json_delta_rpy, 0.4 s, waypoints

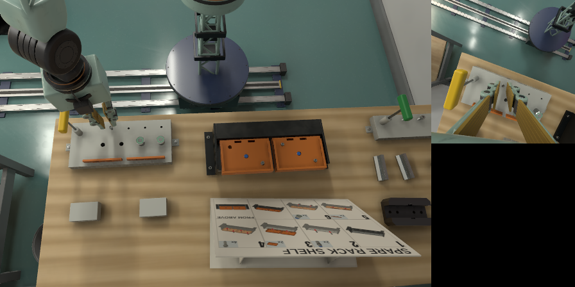R 625 -356 86, 0 1 -100, -22 98 1, 21. Base. Camera 977 -108 871, -32 8 -94, 7 100 6

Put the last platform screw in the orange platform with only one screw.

{"arm": {"position": {"x": 0.9, "y": 1.1, "z": -8.0}, "rotation": {"roll": -0.5, "pitch": 0.0, "yaw": 0.0}, "grip": 0.15}}
